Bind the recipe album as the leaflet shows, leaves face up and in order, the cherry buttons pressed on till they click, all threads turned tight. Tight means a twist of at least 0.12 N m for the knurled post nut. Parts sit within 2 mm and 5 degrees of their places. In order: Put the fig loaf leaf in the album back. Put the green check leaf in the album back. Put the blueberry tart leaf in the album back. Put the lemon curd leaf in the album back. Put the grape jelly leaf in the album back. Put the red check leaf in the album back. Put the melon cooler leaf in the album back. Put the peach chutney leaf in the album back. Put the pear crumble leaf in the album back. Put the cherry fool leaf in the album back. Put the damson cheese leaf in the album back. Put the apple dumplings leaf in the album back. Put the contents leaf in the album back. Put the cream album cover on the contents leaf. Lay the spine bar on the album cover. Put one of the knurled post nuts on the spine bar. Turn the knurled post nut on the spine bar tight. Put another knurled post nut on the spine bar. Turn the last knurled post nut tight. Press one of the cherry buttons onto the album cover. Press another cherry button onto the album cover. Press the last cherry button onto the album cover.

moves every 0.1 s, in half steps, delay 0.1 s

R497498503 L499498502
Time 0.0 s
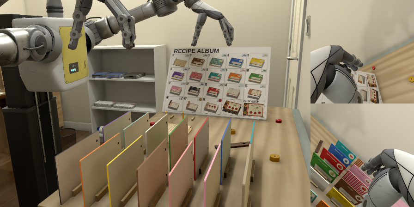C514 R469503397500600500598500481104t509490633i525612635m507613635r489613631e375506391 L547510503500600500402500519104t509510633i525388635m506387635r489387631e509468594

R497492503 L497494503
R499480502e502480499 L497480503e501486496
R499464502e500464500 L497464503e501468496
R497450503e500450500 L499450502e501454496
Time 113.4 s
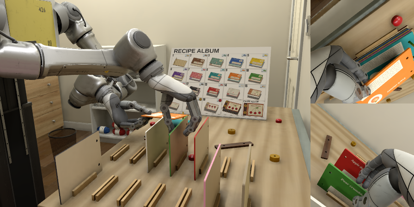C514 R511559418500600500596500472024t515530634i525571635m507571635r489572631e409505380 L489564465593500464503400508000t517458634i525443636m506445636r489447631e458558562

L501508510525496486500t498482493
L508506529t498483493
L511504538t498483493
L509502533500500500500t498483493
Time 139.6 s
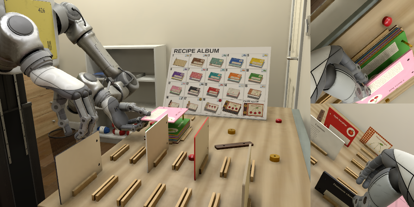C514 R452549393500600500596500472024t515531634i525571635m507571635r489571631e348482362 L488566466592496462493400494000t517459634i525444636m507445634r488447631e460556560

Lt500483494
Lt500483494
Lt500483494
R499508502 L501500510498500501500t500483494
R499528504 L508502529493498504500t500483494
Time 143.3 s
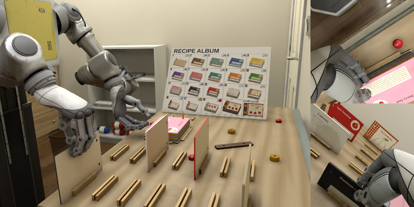C514 R453559393500600500596500472000t517541634i525556636m507556634r489553632e349489362 L487570472585541468542409495011t516463634i525435635m506436635r488435632e460557562

Rt501517494 L488498501
R499498502500500500500t501516494r500497498 L490498503i500501500
Rt501517494r500496498
R499498502t501517494
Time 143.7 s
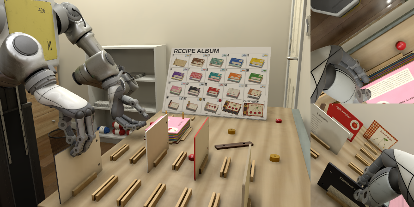C514 R453559393500600500596500471000t517541634i525556636m506555635r489553632e349490362 L485570472585541468542409495011t516463634i525436635m506436635r488435632e460557561

Rt501517494r500497499
Rt501517494
R499476504t501517494 L497490503498500492500t499504500i500496500m500496500r500496500
R499434504t501517494 L491472505496500478500t499507500i500492500m500492500r500493500
R499398502t501517494r500496498 L488458508495498468500t499507500r500493500
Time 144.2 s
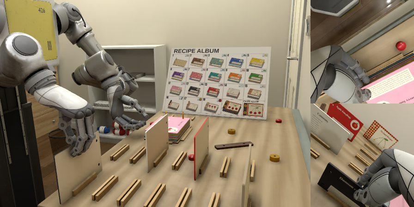C514 R453558393500600500596500471000t517541634i525556636m506555635r489553632e349489362 L484569472586540468540409496012t516464634i525436635m506435635r488434631e460557561

R499384502t501517494 L486454508493498462500
R499384504t501517494 L490456507493498460500
R504386507501500502500t500517494r500497499e506432505 L493460504493500462500
R517400522502500506500t500517494 L501468502493500462500
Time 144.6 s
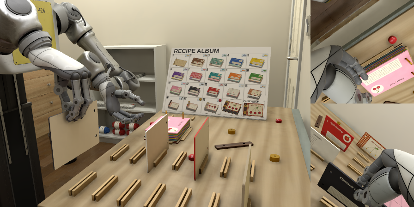C514 R453537393500600500596500471000t517541634i525556636m506555635r489553631e348475362 L482560473593516467517401500026t515470634i525428635m506428635r488427632e462555561

R541424547506500513500t500517494 L508476500493498462500
R560454570507500519500t500517494 L514484498495498460500
R574480583509498523500t500517494r500496498 L518486499495498462500
R577496588509498524500t500517494m500498499 L520486498493500462500
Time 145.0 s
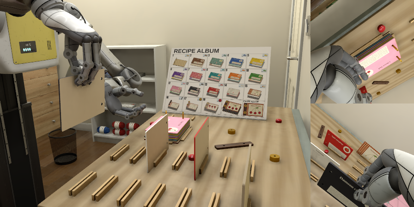C514 R458522399495600503596506471000t517541634i525556636m506555635r488553632e361472362 L483554473594493468494400504026t515471634i525428635m506428635r488427632e465552561

R576500590509498523500t500517494 L518486499493500462500
R574498589509498523500t500517494 L518486499493500460500
R573498587509498523500t500517494i498489495 L518486497493500462500e510490499
R573500587509500523500t500517494 L518488497493500462500e499502502
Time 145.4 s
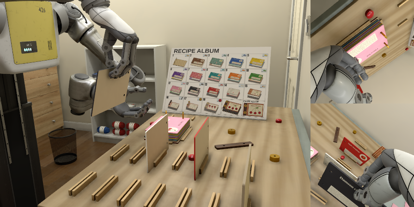C514 R475521418476597510593526474000t517541634i525556636m506555635r488552631e392478367 L488549472588463470464407508026t515471634i525428635m506428635r488427632e468549561

R574502589508500521500t499517493 L520488498495498462500e496504501
R574500589510498520500t499517494 L520486498495498462500e503496497
R576500589510498520500t499517494 L520484498495500462500
R575500587508500521500t499517494m500499500 L516488497496500470500
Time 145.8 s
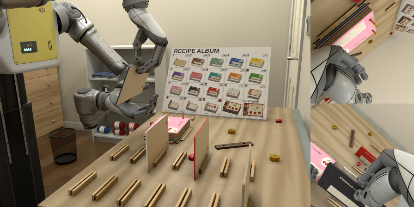C514 R489521436460590516587543477000t517541634i526556635m506555635r488552631e417479380 L492546471575440473440421511026t515471634i525428635m506428635r488427632e468549561

R573502587509500523500t499517494 L508494500497500482500
R571502588510500520500t499517494 L501498502
R573502587510498520500t499517493
R568504584507498519500t499517494
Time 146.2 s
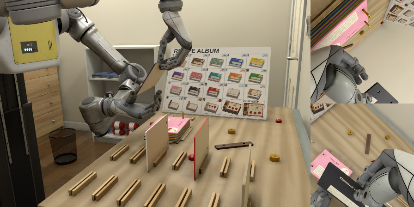C514 R505521454445581522579558481000t517541634i526555635m506555635r488552631e437478400 L494544470565429475429431513026t515471634i525428635m506428635r488427632e470548560

R557510583507500519500t499517494
R534520567506500513500t499517494e542500596
R498530544504500505500t499517494
R478528517t499517494
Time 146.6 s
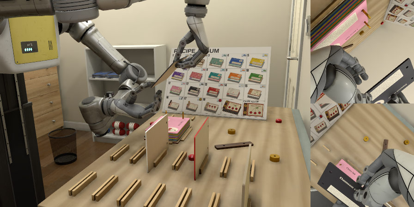C514 R516523471434571525570570485000t517541634i526555635m506555635r488552631e450478424 L494544471566429475430430513026t515471634i525428635m506428635r488427632e470548560

R480516502t499517494i497489495
Rt499517494
R498498501t499517494
Rt498517494
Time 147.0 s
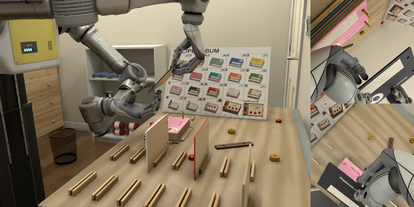C514 R513527473434571526570570486000t517541634i526555635m506555635r488552631e449480422 L493544470566429474429430513026t515471634i525428635m506428635r488427632e470548560

Rt498517494r501496498 L501498502t500497500i500502500m500502500r500504500
Rt498517494 L504498501502498499500t501496500i500504500m500504500r500505500
Rt498517493 L506498500503496497500t501496500i500504500m500504500r500506500
Rt498517493r500497498 Lt501496500i500504500m500504500r500506500
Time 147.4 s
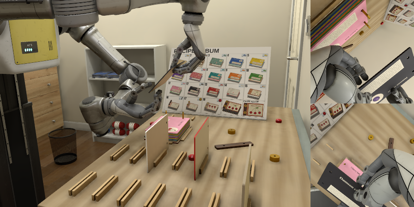C514 R514527473434571526570570485000t517541634i526555635m506555635r489552631e449480422 L494544471566429474429430512022t515468634i525430635m506430635r488430632e470548560

R498498501501500502500t498517494 Li500504500m500504500r500506500
Rt498517494 Lt500497500i500504500m500504500r500506500
R496498501t498517494 Lt500497500i500504500m500504500r500506500
Rt498517494 Lt500497500i500504500m500504500r500506500
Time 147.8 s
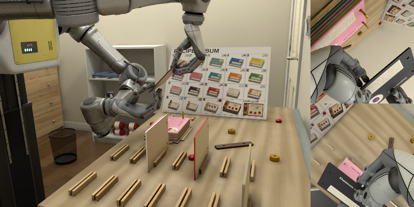C514 R514527473434570526569571486000t517541634i526555635m506555635r489553631e449480423 L495544471565429475428431511013t516464634i525435635m506435635r488438632e470548559

Rt498517494 Lt500497500i500505500m500504500r500505500
Rt498517494 Lt501497500i500505500m500504500
Rt498517494 Lt501497500i500505500m500504500
Rt498517494 Lt501496500i500505500m500505500
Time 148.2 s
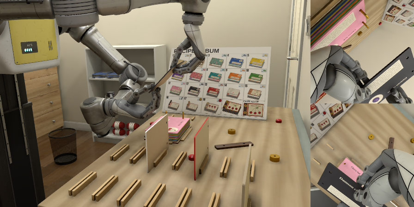C514 R513527473434570526569571486000t517541634i526555635m506555635r489553631e449480423 L495544471565429475429431511004t517461634i525441635m506440635r488444632e470548559

Rt498517494 Lt500498499i500502499m500500499r500502500
Rt498517494 Lt501492497i499504498m500500499
Rt498517494 Lt501485494i498507496m500501498
Rt498517494 Lt501484494i498509496m500503499
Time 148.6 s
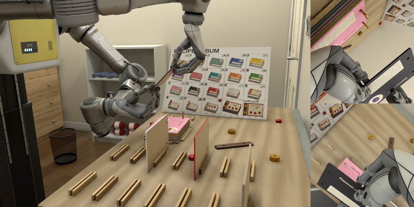C514 R514527473434570526569571486000t517541634i526555635m506555635r489553631e449480423 L495544471565429475429431511001t517460634i525443636m506443634r488446632e470548559

Rt498517494 Lt501486495i498510496r500504498
Rt498517494i497489495 Lt501486495
Rt497517494 L496498499t501486495
Rt497517494 Lt501486495
Rt497517494 Lt501486495
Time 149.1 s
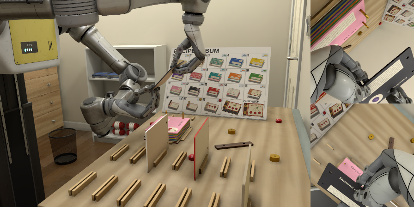C514 R513527473434570526569571486000t517541634i526555635m506555635r489553631e449480423 L495544471565429475429431511000t517458633i525443635m506444634r488446632e470548559

Rt497517494 L498498501t501486495
Rt498514495i497491496r500498499 Lt501486495
Rt499505499i499497499r500499500 Lt501486495
R498498501t500499500i501500500m500501500r500501500 Lt501486495
Ri501500500 Lt500486495r501503499
R499496498499500498500i500501500m500501500r500501500 Lt500486495
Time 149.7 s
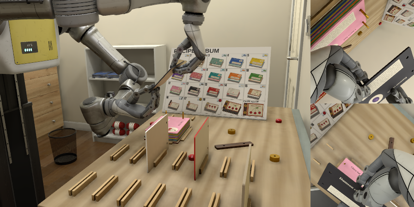C514 R514527473434570526569571486000t517539635i526556635m506555635r489553631e449480423 L495544471565429475429431511000t517458633i525443635m506444634r488447631e470548559

R516482477498500492500t500500499m500502500r500501500 Lt500486495
R534468451494500487500t500498499i500503499m500503500r500503500 L496500499501500502500t500486495r500502499
R533478426491502477500t499494500i501511500m500508500r500508500 L491506496502502514500t500486495
R516504412487502468500t498491500i500512500m500512500r500511500 L486514494506502527500t500486495
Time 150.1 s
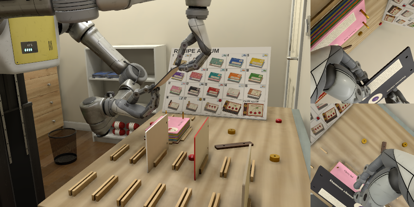C514 R518524468437574525572567484003t517538634i526557635m506558635r489555631e449478422 L495544471566429474429430511000t517458633i525443635m506444634r489447632e470548559

R503520401486502465500i499510500m500511500r500514500 L481518491508502533500t500486495
R498524399485502463500e449520411 L480520489508502535500t500486495m500502499
R500524400485502463500t500500501i499502500e445520416 L483520490506504536500t500486495
R501524404486502465500t500501500e443524425 L483520492506504536500t500486495
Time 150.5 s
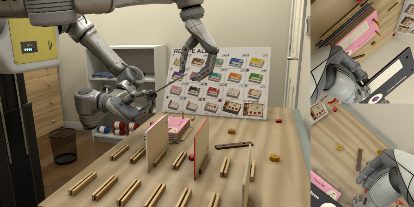C514 R521528446460590516587543477025t515529634i525570635m506570635r489571631e441480406 L492549468580449470448415508000t517458633i525443635m506444634r489447632e467550560

R502526406486502465500t500501500e443528431 L483520492506502536500t500486495
R504526405486502465500e440526436 L485520492507502538500t500486495
R501532404486502465500e440536442 L485524492507502538500t500486495
R502538408486502465500 L488528495508502535500t500486495
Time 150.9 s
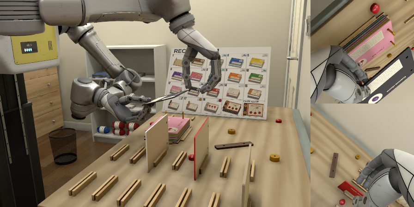C514 R524534426484598507595518473024t515530634i525571635m506571635r489572631e429484391 L489555466590473466473404505000t517458633i525443635m506444634r489447632e463554559

R501562431490500474500 L491540498508502533500t500486495
R500582458493500483500 L496548501505502532500t500487495
R500564485 L499534502502502522500t500487495
R500528500499500496500 Lt500487495
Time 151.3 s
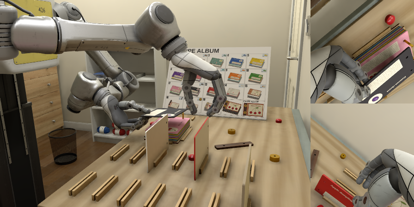C514 R524547412500600500596500472024t515530634i525571635m506571635r489572631e418494383 L488565465593495464495400500000t517458633i525443635m506444634r489447632e460556560

Lt500487495
Lt500487495
Lt500487495
Lt500487495
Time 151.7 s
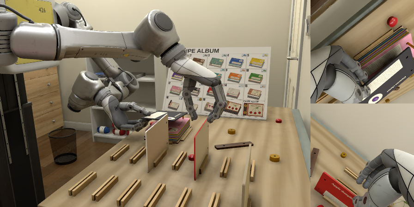C514 R525549413501600500596499472024t515530634i525571635m506571635r489572631e418497383 L488565466593497464497400500000t517458633i525443635m506444634r489447632e460556560

L501498502t500487496
L501498504t500487496
R499498502 Lt500487495
Lt500486495
Lt500487495
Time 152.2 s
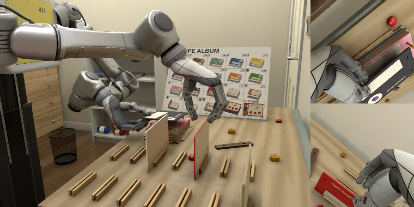C514 R525549413501600500596499472024t515530634i525571635m506571635r489572631e418497383 L489565466593497464497400500000t517458634i525443635m506444634r489447632e460556560

Lt500487495
R499508502 L499500502503500497500t500487495
R499528504 L501500504507500496500t500487495
R499544504499502502500 L504500513509500495500t500487495
R499544502e508520512 L508502529t500487495
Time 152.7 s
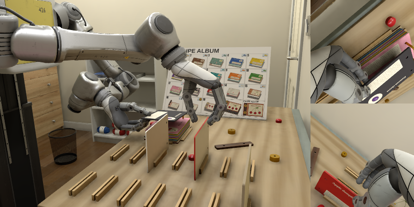C514 R525552413501600500596499472024t515530634i525571635m506571635r489572631e418499384 L489566466593497464496400498000t517458633i525443635m506444634r489447632e460556560

R499532504e505514509 L510502535t500487495
L508500527t500487495
R497502503 L504498513t500487495
R498498501 L501498504498500501500t500487495
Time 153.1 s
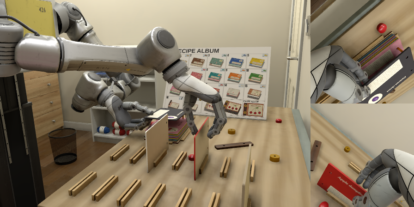C514 R525559413499600500596500471024t515530634i525571635m506571635r489572631e418502385 L491566471593497464495400495000t517458633i525443635m506444634r489447632e461555565

Lt500487495
L499498502496500501500t500487495r500503499
L499498502494500502500t499487495
L499498502492500502500t499487495r500502499
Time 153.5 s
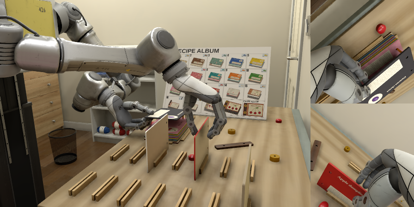C514 R525559413500600500596500471024t515530634i525571635m506571635r489572631e418502385 L491566471593497464495400497000t517458633i525443635m506444634r489447631e461555566

L499498502492500502500t499487495
L499498502492500502500t499487495
L499498502490500503500t499487496
L499498504489500505500t499487496
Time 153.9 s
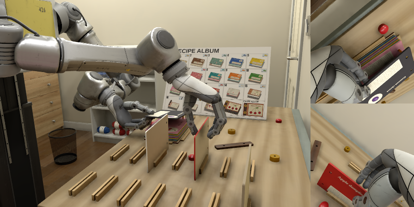C514 R525559413500600500596500471024t515530634i525571635m506571635r489572631e418502385 L491566471593497464497400502000t517458633i525443635m506444634r489447631e461556567

L499498504491500505500t499487496
L499498504494500502500t499487495
L499498502t499487495
Lt499487495
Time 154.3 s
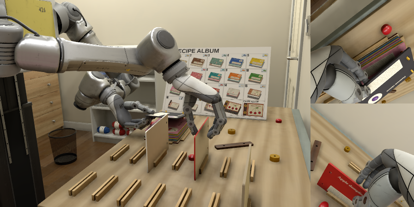C514 R525559413500600500596500471024t515530634i525571635m506571635r489572631e418502385 L491566472593497464500400508000t517458634i525443635m506444634r489447631e460556569

Lt499487495
Rt500503500i500498500m501498500r500497500 Lt500493498i499505498r500501499
Rt501504500i500496500m501496500r500495500 Lt500499500i500501500m500501500r500501500
Rt501504500i500496500m500496500 L498498501504500505500t500501500i500499500m500499500r500499500
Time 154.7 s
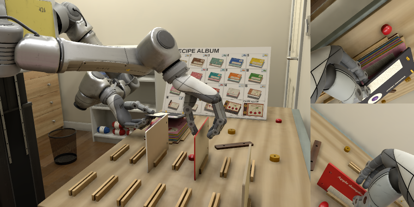C514 R525559413500600500596500471022t515532634i525570635m507570635r489570631e418502385 L491566472593497464500400508000t517459634i525443635m506444634r488447631e460556569

Rt501504500i500496500m500495500r500495500 L496500501510500520500
Rt501503500i500496500m500495500r500495500 L496500501513500532500t500500499i500499500m500498500r500498500
Rt501503500i500496500m500495500r500495500 L494500502513500538500t500501500i500499500m500498500
Rt501503500i500496500m500495500r500495500 L494502502515500537500t500502500i500497500m500497500r500497500
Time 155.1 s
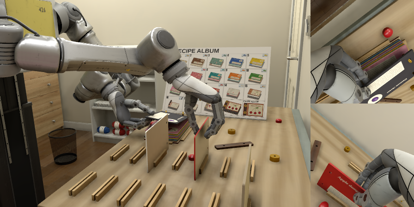C514 R525559413500600500596500471011t516536634i525564635m507563635r489563631e418502385 L491567472593513464515401502003t517460634i525441635m506442634r488445632e461556567

Rt501503500i500496500m500495500r500495500 L492502500515500537500
Rt501503500i500495500m500495500r500495500 L490500501513498532500
Rt501503500i500495500m500495500r500496500 L488498501508498521500t500499500
Rt501503500i500495500 L488498501503500510500
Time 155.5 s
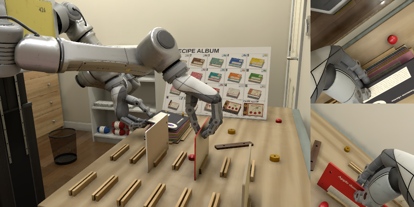C514 R525559413500600500596500471002t517540634i525559635m507557635r489557631e418502385 L489569472586538467538408492007t516462634i525439635m506440634r488442632e462555562

Rt500502499i500499499m500500499r500497500 L488498501
Rt501509497i499497498m500499499r500497500 L488498501
Rt501515495i498494497m499497498 L488498501
Rt501516494i498492497m499495498r500497499 L488498501i500498500m500498500r500499500
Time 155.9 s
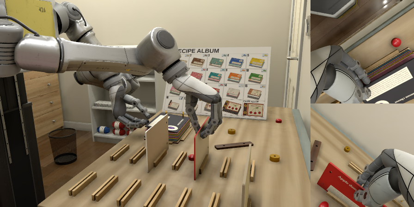C514 R525559413500600500596500471000t517541634i525558635m507557635r489555632e418502385 L486569472585541467540409492006t517461634i525438635m506440634r488442632e461555561

Rt501515495i498491497r500496498 L488498501t500501500m500497501r500496500
Rt501515495m500495498 L490498503m500497501r500493500
Rt501515495
Rt501515494i499492497 Lt500501500r500497500
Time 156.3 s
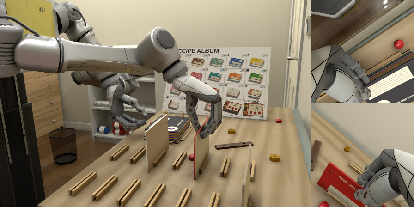C514 R525559413500600500596500471000t517542634i524557635m506556635r489554632e418502385 L485569472585540467540409492009t517462634i525437635m506437635r488438632e460556560

Rt501515494
Rt501515494
Rt501515495 L496490501498498494500t499504500i500496500m500496500r500497500
Rt501515495 L491474505496498480500t499507500i500493500m500493500r500493500
R499476502t501515495 L487460506494500466500t499508500i500492500m500492500r500493500
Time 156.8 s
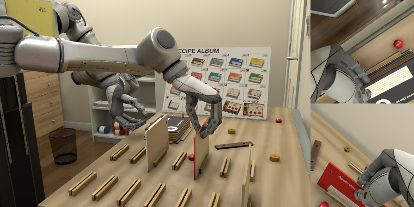C514 R525559413500600500596500471000t517542634i524557635m506556635r488554632e418502385 L484568472587538468538408493014t516465634i525434635m506434635r488433632e460556560

R497432505t500515494 L485454506493500462500
R498394507t500515494 L487456506493498462500
R499378511t500515494e511436495 L491462505491498463500
R500382521501500504500t500515494r500498499e522430504 L499470502491498463500
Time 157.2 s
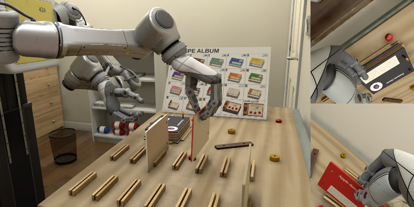C514 R525545413500600500596500471000t517542634i525557635m506555635r489553631e418496384 L482558473593513467513401497027t515471634i525428635m506428635r488428632e462554560

R500392542505500511500t500515494e537428519 L509478502493500462500
R498412565509498523500t500515494e548440536 L515482500493500460500
R496442587513498532500t500515494e564454554 L518486499493500460500
R493470600515498537500t500515494e567466566 L518488499493498462500
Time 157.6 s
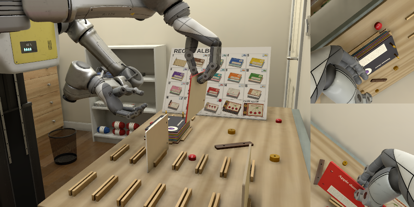C514 R524525423490599504595511472000t517542633i525557635m506555635r488553631e424483386 L484552472593486467486401503027t515471634i525428635m506428635r488428632e465551560

R493488604515498537500t500515494 L518488499493498462500
R492492600515498537500t500515494 L518486497491500463500
R490494601515498537500t500515495 L520488496493500462500e500498508
R490494601515498537500t500515495 L520486498494500464500e494504508
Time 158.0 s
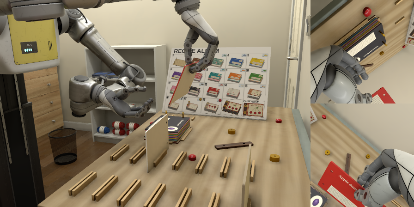C514 R522523443464592515589538475000t517542633i525557635m506555635r488553631e436477399 L488549471586460470460409508027t515471634i525428635m506428635r488428632e469549560

R490496601517498537500t499515495 L518488497494500464500
R488500597517498537500t499515494 L520488496493500462500
R483506592514498533500t499515494 L522488496493500462500
R476516576510498526500t499515494 L518488497495500468500
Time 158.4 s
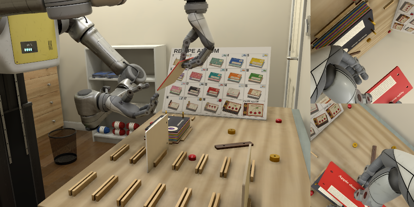C514 R519522464441577524576563483000t517542634i525557635m506555635r488553631e447476417 L492546471573437473438423511027t515471634i525428635m506428635r488428632e469549560

R466526549506498513500t499515494
R467526522504500505500t499515494
R476514505t499515494 L495498497500500500500
Rt499515495m500497498 L498498499
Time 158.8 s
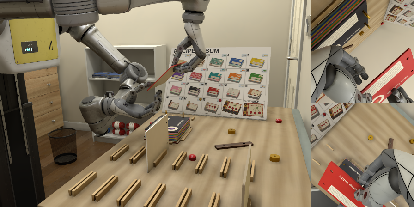C514 R513527473434570526570570486000t517542633i525557635m506555635r488553631e449480422 L494544471566429474430430512027t515471634i525428635m506428635r488428632e470547559

Rt499515495
Rt499515495
Rt499515494 L496496501501500502500t500498500i500503500m500503500r500504500
Rt499515494 L494490502499500504500t501496500i500505500m500504500r500506500
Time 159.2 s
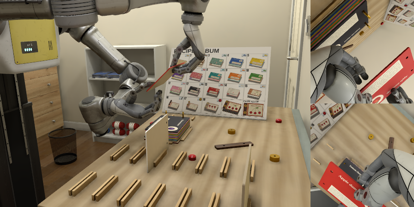C514 R513527473434570527570570486000t517542634i525557635m507556635r488553631e449480421 L494544471566429474430430512027t515471634i525428635m506428635r488428632e470547559

Rt499515494 L494490502499500504500i500505500m500504500r500506500
Rt498515495 L496492501t500497500i500505500m500505500r500506500e495506504
Rt498515495 Lt500497501i500505500m500504500r500506500e489512505
Rt498515495 L498498501498500501500i500505500m500505500r500506500
